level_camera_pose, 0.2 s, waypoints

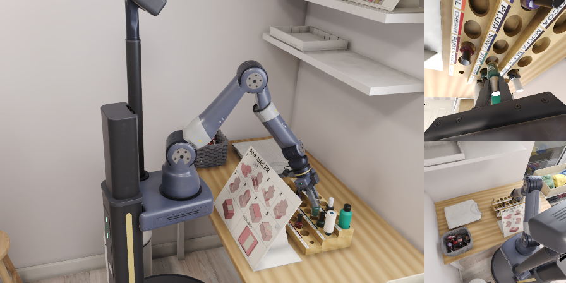R 439 902 1362, 45 85 -26, 50 0 87, 19. Base. Camera 1034, 2 44 90, 100 -4 0
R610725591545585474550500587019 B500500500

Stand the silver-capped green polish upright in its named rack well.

R610726590545585474550500587014
